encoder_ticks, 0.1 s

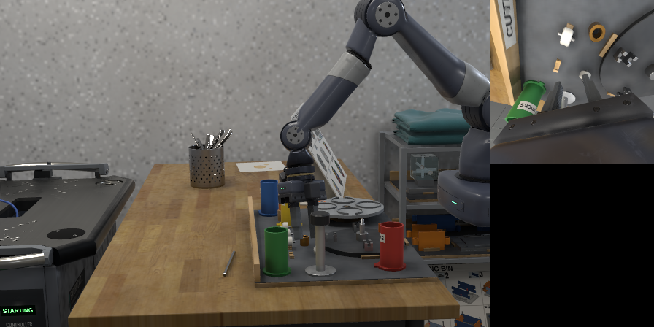R joints -7 57 82 24 45 43, 533 125 65, -5 28 -96, -80 -58 -13, 41. Torso joints 520. Base. Camera 752 1704 534, -5 -98 -19, -100 6 -3
1966,2691,2980,2319,2562,2537,41,520,0,0,2048

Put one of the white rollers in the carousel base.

1977,2687,3003,2368,2544,2571,36,520,0,0,2048
